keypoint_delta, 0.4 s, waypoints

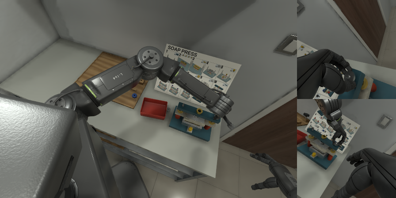R 376 503 51, -21 96 19, 31 -12 94, 81, tips 13 -10 103, 18 89 104, 3 90 105, -11 90 102, -24 88 86. L 360 587 294, 0 100 1, -84 1 -54, 21, tips 13 -22 104, 20 -54 105, 5 -56 105, -8 -36 47, -18 -35 43. Base. Camera 753, 3 83 55, 100 -4 0

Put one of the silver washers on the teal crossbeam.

R500500500t500500500 L500505500512501508487501492t501487497i499507498m500506498r500501500l501501501 B500500500
